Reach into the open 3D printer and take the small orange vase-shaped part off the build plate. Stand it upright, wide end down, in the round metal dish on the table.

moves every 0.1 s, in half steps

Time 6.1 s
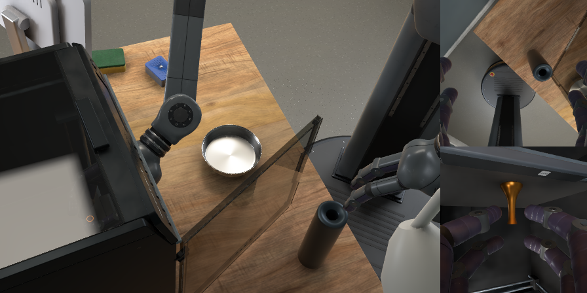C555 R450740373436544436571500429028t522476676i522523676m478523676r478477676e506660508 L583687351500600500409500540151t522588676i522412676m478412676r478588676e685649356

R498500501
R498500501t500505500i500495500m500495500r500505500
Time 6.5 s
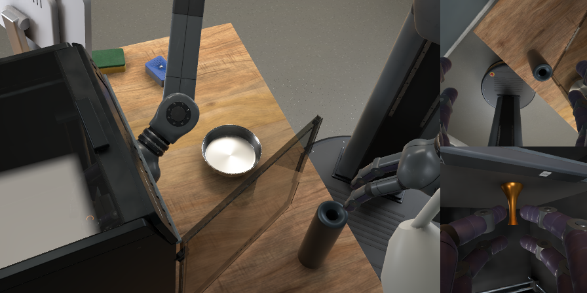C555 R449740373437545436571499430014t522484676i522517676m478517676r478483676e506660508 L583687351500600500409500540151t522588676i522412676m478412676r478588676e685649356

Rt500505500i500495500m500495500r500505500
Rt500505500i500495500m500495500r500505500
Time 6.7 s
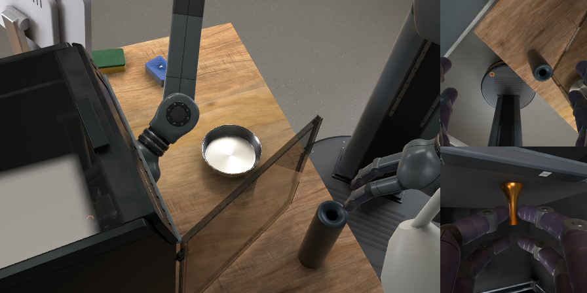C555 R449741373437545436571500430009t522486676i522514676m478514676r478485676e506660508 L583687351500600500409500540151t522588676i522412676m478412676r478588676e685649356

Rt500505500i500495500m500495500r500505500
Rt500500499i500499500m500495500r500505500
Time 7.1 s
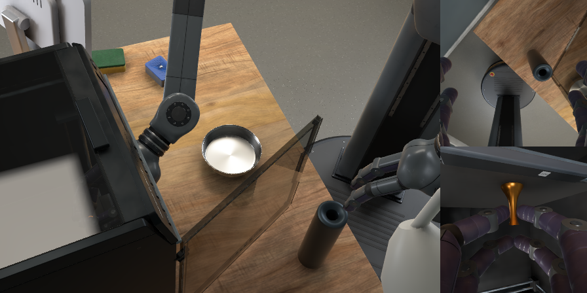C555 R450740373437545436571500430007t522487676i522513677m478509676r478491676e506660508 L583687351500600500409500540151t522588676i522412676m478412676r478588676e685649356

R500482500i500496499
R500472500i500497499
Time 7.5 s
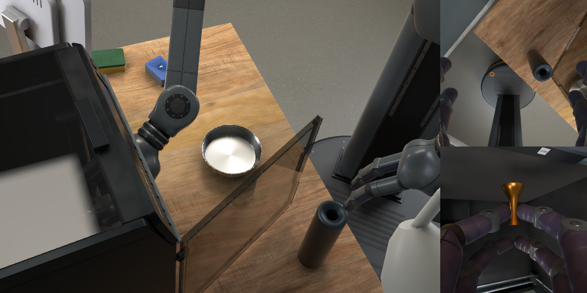C555 R450734373437545436571499430005t522489676i522513677m478509675r478491675e506658510 L583687351500600500409500540151t522588676i522412676m478412676r478588676e685649356

hold
hold
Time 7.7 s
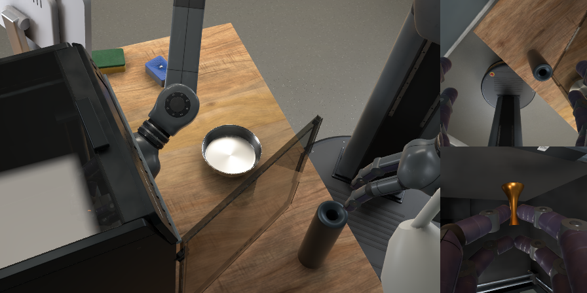C555 R450734373437545436571499430005t522489676i522513677m478509675r478491675e506658511 L583687351500600500409500540151t522588676i522412676m478412676r478588676e685649356

hold
R514500514
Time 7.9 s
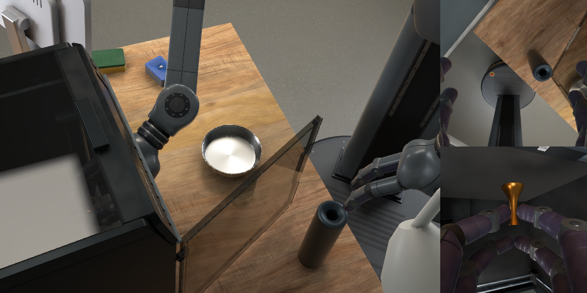C555 R450734373437545436571499430005t522489676i522513677m478509675r478491675e506658511 L583687351500600500409500540151t522588676i522412676m478412676r478588676e685649356

R530500529
R544502546
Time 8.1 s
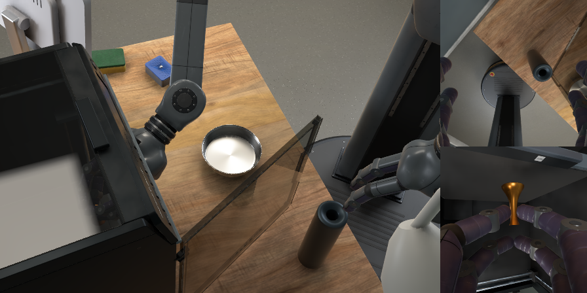C555 R453734376437545436571499430005t522489676i522513677m478509675r478491675e507657513 L583687350500600500409500540151t522588676i522412676m478412676r478588676e685649356

R557504556500498500500
R565506566500496500500
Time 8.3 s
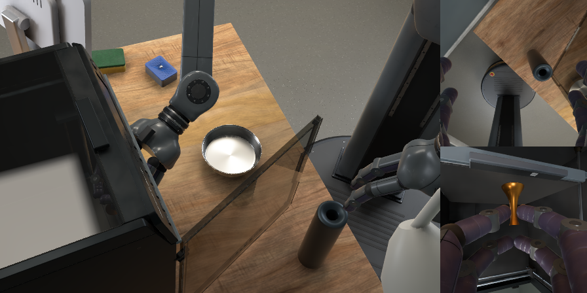C555 R461735384438545436572500430005t522489676i522513677m478509675r478491675e508654518 L583687351500600500409500540151t522588676i522412676m478412676r478588676e685649356

R570510568500494500500
R570514568499494503500
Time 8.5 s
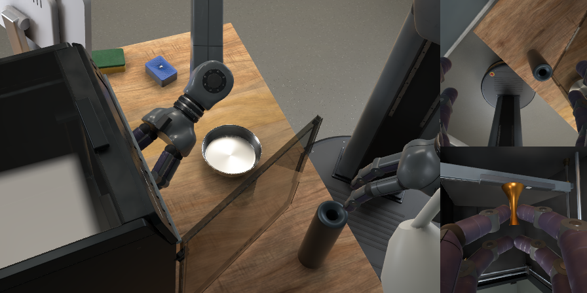C555 R469736392439544434573500432005t522489676i522513677m478509675r478491675e510650524 L583687351500600500409500540151t522588676i522412676m478412676r478588676e685649356

R568518564499494503500
R568524563500494500500e516478537
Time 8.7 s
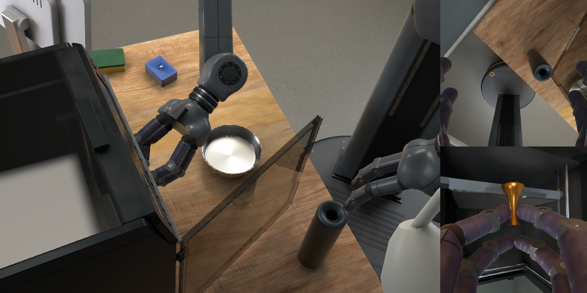C555 R476738399440544433575500433005t522489676i522513677m478509675r478491675e512647528 L583687351500600500409500540151t522588676i522412676m478412676r478588676e685649356

R568528563500494500500e516482532
R570528562498494501500
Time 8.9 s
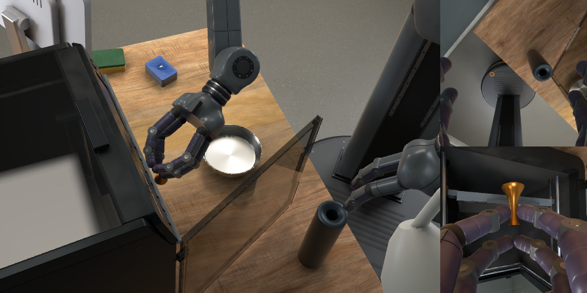C555 R482740404441544432576500435005t522489676i522513677m478509675r478491675e514645532 L583687351500600500409500540151t522588676i522412676m478412676r478588676e685649356

R570534562500494500500
R569536560500494500500
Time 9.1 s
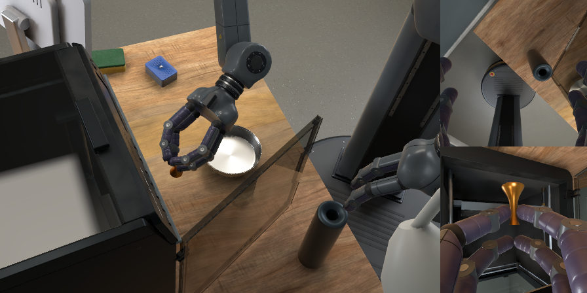C555 R490744411443544431577500436005t522489676i522513677m478509675r478491675e515643534 L583687351500600500409500540151t522588676i522412676m478412676r478588676e685649356

R568536563500494500500
R569534566500494500500
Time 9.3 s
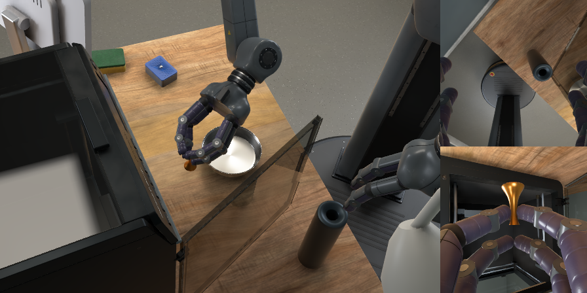C555 R498748418444544430578500438005t522489676i522513677m478509675r478491675e516642535 L583687351500600500409500540151t522588676i522412676m478412676r478588676e685649356

R567534567500494500500
R566532563500494500500
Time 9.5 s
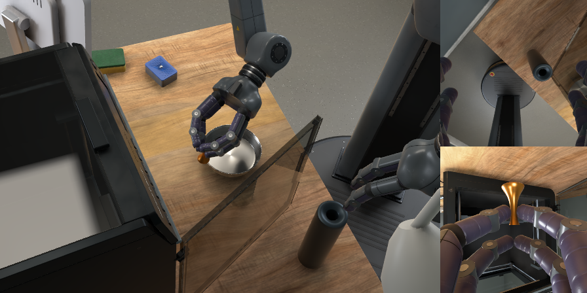C555 R508753428446544428580500440005t522489676i522513677m478509675r478491675e516641536 L583687351500600500409500540151t522588676i522412676m478412676r478588676e685649356

R566532559500494500500
R562532554
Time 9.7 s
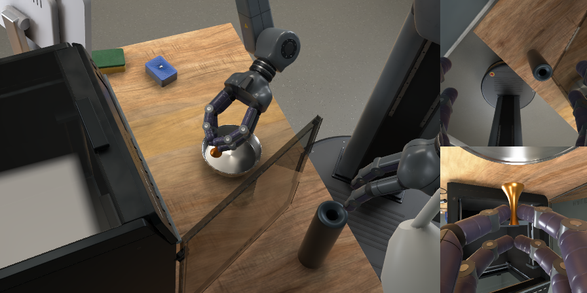C555 R513755432447544427581500441005t522489676i522513677m478509675r478491675e516641535 L583687351500600500409500540151t522588676i522412676m478412676r478588676e685649356

R555528550500498500500
R542522540500498500500
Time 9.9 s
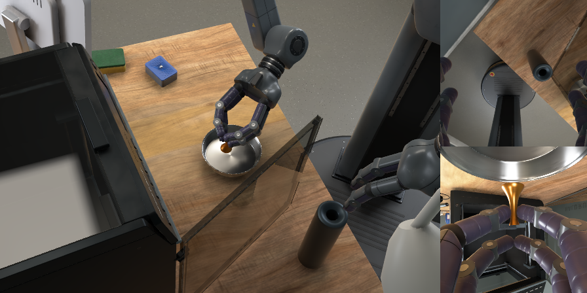C555 R521759439448544427581500442005t522489676i522513677m478509675r478491675e515643534 L583687351500600500409500540151t522588676i522412676m478412676r478588676e685649356

R529516528
R516510513
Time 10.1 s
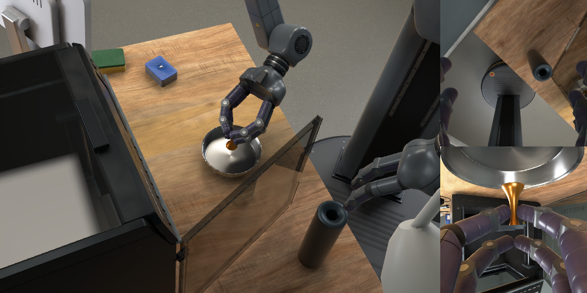C555 R524761442448544427582500442005t522489676i522513677m478509675r478491675e514644533 L583687351500600500409500540151t522588676i522412676m478412676r478588676e685649356

hold
hold
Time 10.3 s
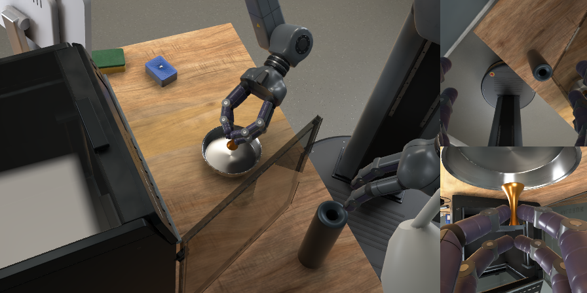C555 R524761442448544427582500442005t522489676i522513677m478509675r478491675e514645532 L583687351500600500409500540151t522588676i522412676m478412676r478588676e685649356

hold
hold
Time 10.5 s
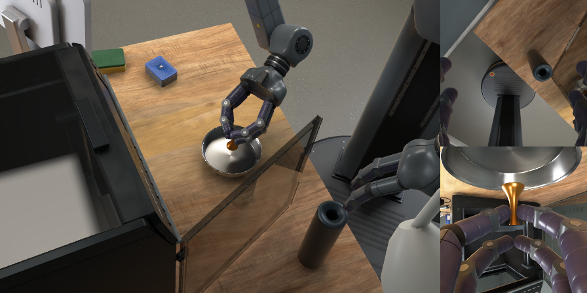C555 R524761442448544427582500442005t522489676i522513677m478509675r478491675e514645532 L583687351500600500409500540151t522588676i522412676m478412676r478588676e685649356

hold
hold
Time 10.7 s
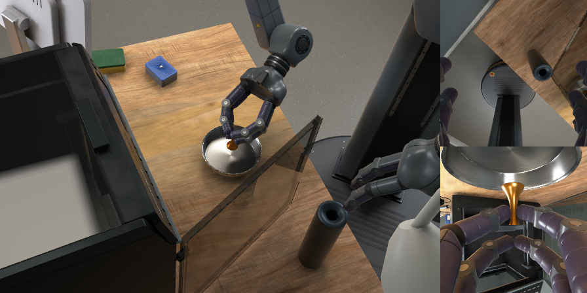C555 R524761442448544427582500442005t522489676i522513677m478509675r478491675e514645532 L583687351500600500409500540151t522588676i522412676m478412676r478588676e685649356

hold
hold
hold
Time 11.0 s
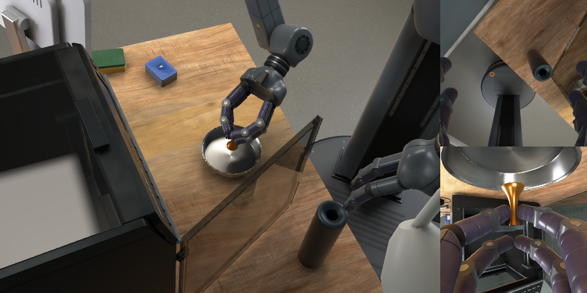C555 R524761442448544427582500442005t522489676i522513677m478509675r478491675e514645532 L583687351500600500409500540151t522588676i522412676m478412676r478588676e685649356

hold
R500520500
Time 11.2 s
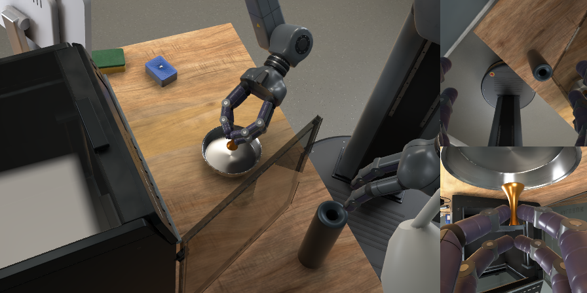C555 R524761442448544427582500442005t522489676i522513677m478509675r478491675e514645532 L583687351500600500409500540151t522588676i522412676m478412676r478588676e685649356

R502538499
R502542499 L500500500
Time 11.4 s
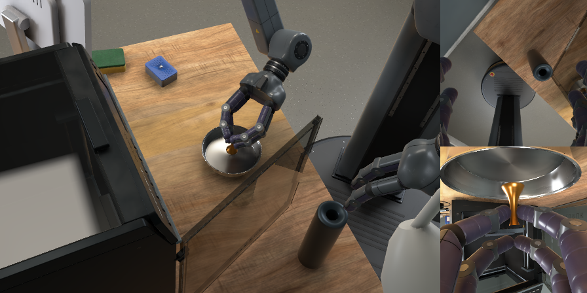C555 R524766442448543426582500442005t522489676i522513677m478509675r478491675e513649530 L584687351500600500409500540151t522588676i522412676m478412676r478588676e685649356

R501536502
R501526502
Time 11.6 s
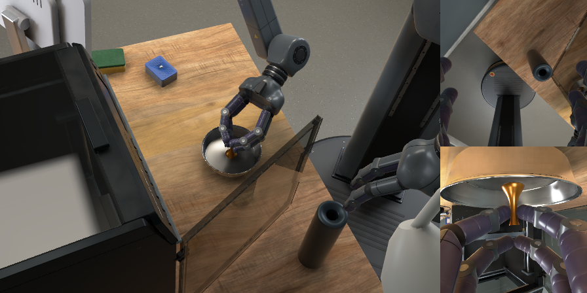C555 R524770442448543426582500442005t522489676i522513677m478509675r478491675e512652527 L583687351500600500409500540151t522588676i522412676m478412676r478588676e685649356

R500518500
hold
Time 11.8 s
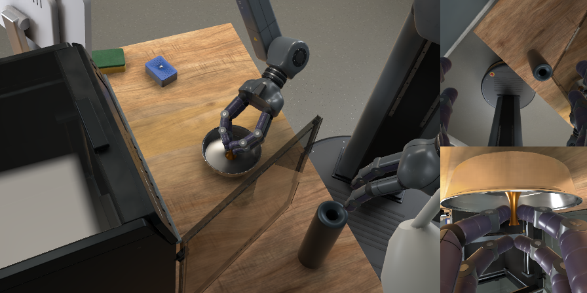C555 R524772442448543426582500442005t522489676i522513677m478509675r478491675e511654526 L584687351500600500409500540151t522588676i522412676m478412676r478588676e685649356

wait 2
Rt500501500i500497499
Ri500499500
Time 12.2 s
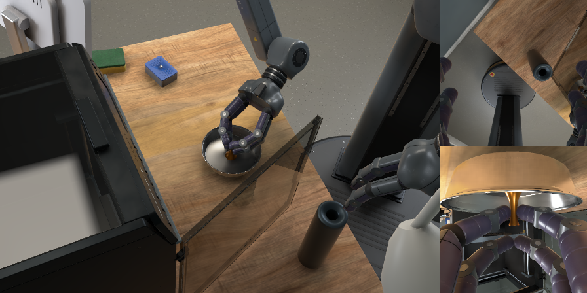C555 R524771442448544427582500442005t522488676i522513677m478509675r478491675e511654526 L584687351500600500409500540151t522588676i522412676m478412676r478588676e685649356

Rt500499500i500501500m500501500r500499500
Rt500498500i500502500m500503500r500497500
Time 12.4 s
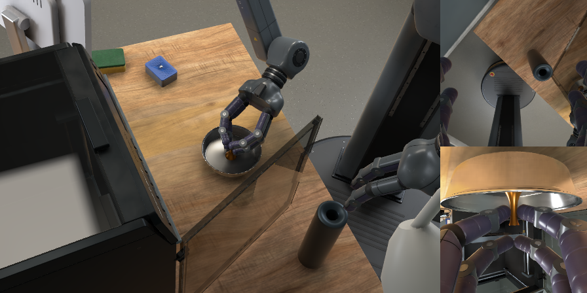C555 R524771442448544427582500442007t522488677i522514677m478510675r478490675e511654526 L584687351500600500409500540151t522588676i522412676m478412676r478588676e685649356

Rt500496500i500504500m500504500r500496500
Rt500496500i500505500m500505500r500495500
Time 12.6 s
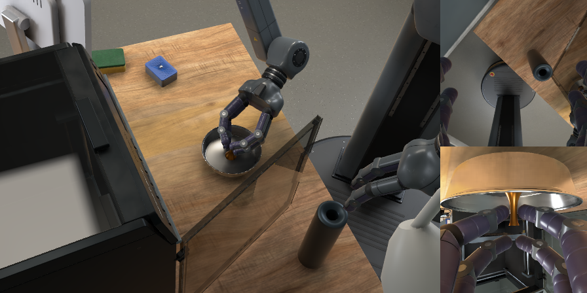C555 R524772442448544427582500442011t522485677i522516677m478512675r478488675e511654526 L584687351500600500409500540151t522588676i522412676m478412676r478588676e685649356

Rt500489499i500511499m500512500r500488500
Rt500489499i500511499m500513500r500487500
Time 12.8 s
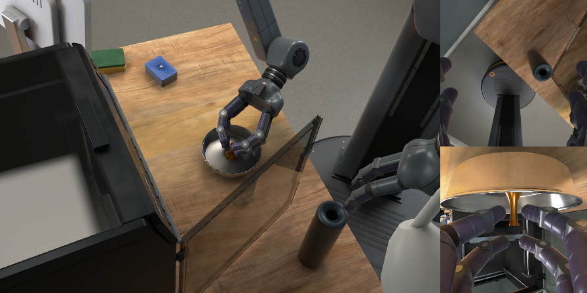C555 R524772442448544427582500442018t522482676i522519677m478516675r478484675e511654526 L584687351500600500409500540151t522588676i522412676m478412676r478588676e685649356

R500500500499500498500m500511501r500489501
Ri500503500
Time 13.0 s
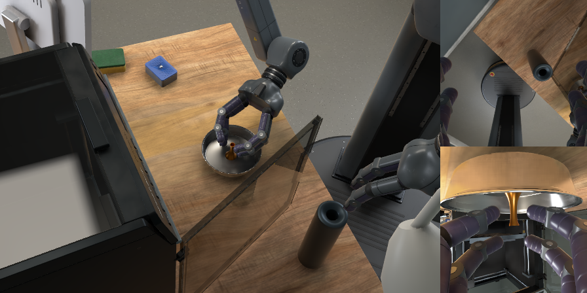C555 R524772442448544426582499442034t522474676i522527676m478525676r478475676e511654526 L584687351500600500409500540151t522588676i522412676m478412676r478588676e685649356

R503498503
R511488513
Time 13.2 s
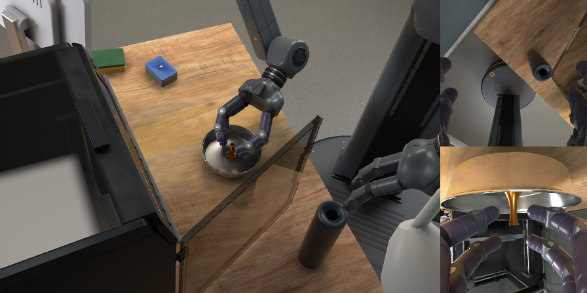C555 R524771442448544426582499442034t522474676i522527676m478526676r478474676e512654526 L583687351500600500409500540151t522588676i522412676m478412676r478588676e685649356

R518474525
R527462539
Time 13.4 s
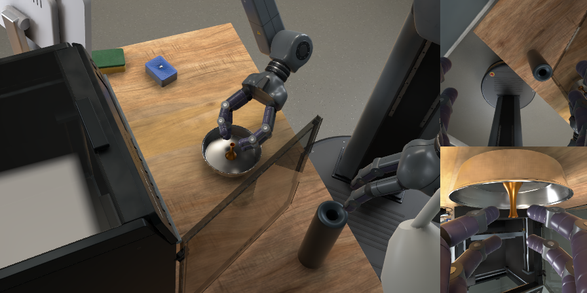C555 R526768446448544427582499442034t522474676i522527676m478526676r478474676e512652528 L583687351500600500409500540151t522588676i522412676m478412676r478588676e685649356

R533454550t500496500i500504500m500504500r500496500
R536450551t500487500i500513500m500513500r500487500
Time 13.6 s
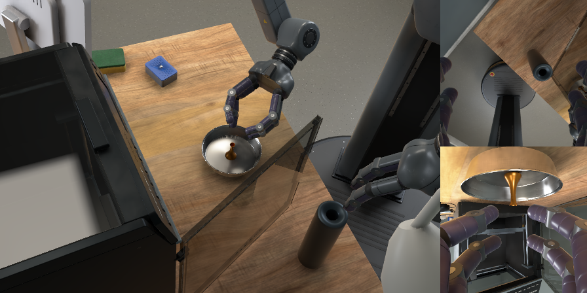C555 R531762452448544427582500442038t522471676i522529676m478529676r478471676e514647531 L584687351500600500409500540151t522588676i522412676m478412676r478588676e685649356

R537452548t500487501i500514500m500514500r500487500
R526462537m500510500r500490500
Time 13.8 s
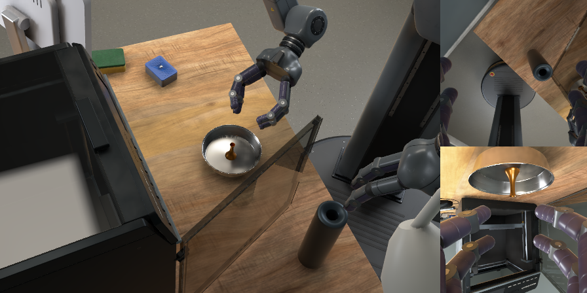C555 R535757457448545427582500442058t522461676i522539676m478538676r478462676e515642534 L584687351500600500409500540151t522588676i522412676m478412676r478588676e685649356

R516474526t500496500
R509488514
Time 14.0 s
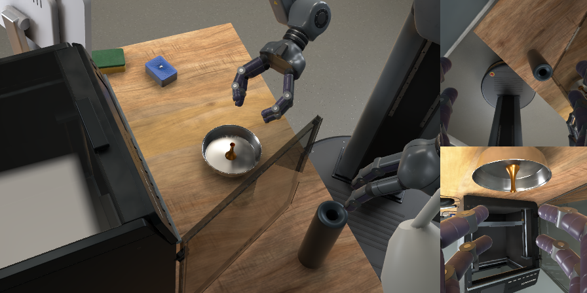C555 R536755459448544427582500442062t522459676i522541676m478540676r478460676e516639535 L584687351500600500409500540151t522588676i522412676m478412676r478588676e685649356

hold
hold
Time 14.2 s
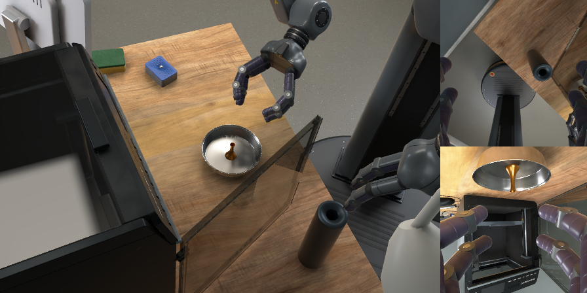C555 R536755459448544427582499442063t522459676i522541676m478541676r478459676e516638535 L584687351500600500409500540151t522588676i522412676m478412676r478588676e685649356

hold
R500498500
hold
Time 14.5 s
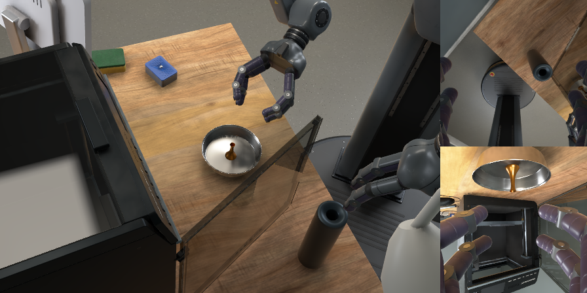C555 R536755459448544426582499442063t522459676i522541676m478541676r478459676e516638535 L583687351500600500409500540151t522588676i522412676m478412676r478588676e685649356

hold
hold
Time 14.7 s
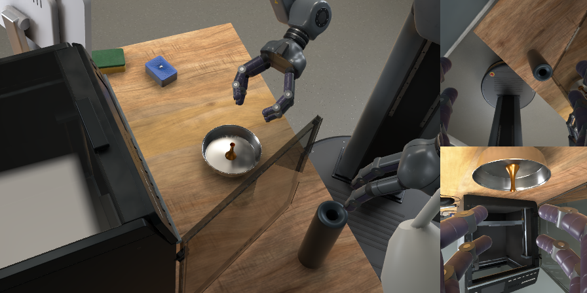C555 R536755459448544426582499442063t522459676i522541676m478541676r478459676e516638535 L584687351500600500409500540151t522588676i522412676m478412676r478588676e685649356

hold
hold
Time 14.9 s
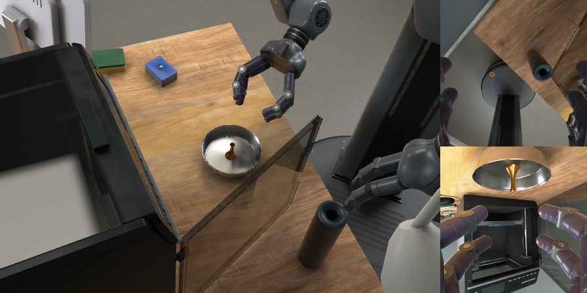C555 R536755459448544426582499442063t522459676i522541676m478541676r478459676e516638535 L583687351500600500409500540151t522588676i522412676m478412676r478588676e685649356

hold
hold
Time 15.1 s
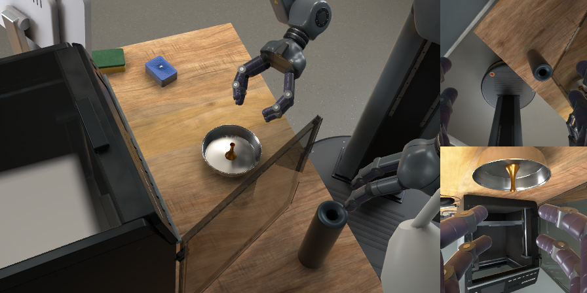C555 R536755459448544426582499442063t522459676i522541676m478541676r478459676e516638535 L584687351500600500409500540151t522588676i522412676m478412676r478588676e685649356

hold
hold
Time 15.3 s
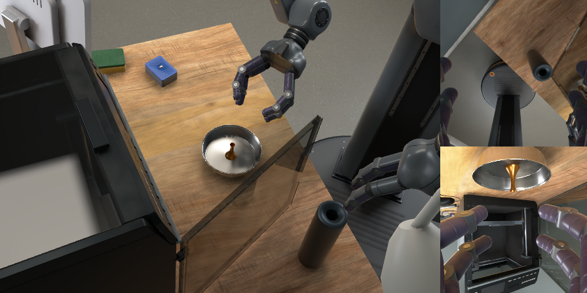C555 R536755459448544426582499442063t522459676i522541676m478541676r478459676e516638535 L584687351500600500409500540151t522588676i522412676m478412676r478588676e685649356

done
